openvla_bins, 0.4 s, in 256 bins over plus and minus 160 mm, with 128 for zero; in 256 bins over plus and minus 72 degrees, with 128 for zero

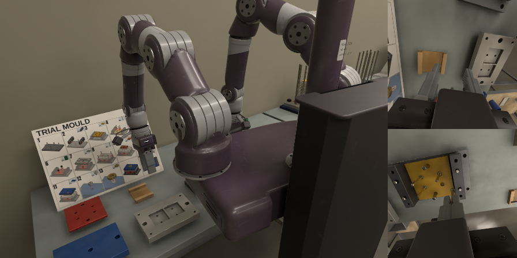R 144 72 973, 5 89 44, 83 -29 47, 5. L -161 139 918, 19 96 22, 51 10 -86, 45. Base. Camera 644, -5 -90 -44

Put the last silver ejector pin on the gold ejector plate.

112 160 131 128 128 128 14 128 128 128 128 128 128 122 128 128 128
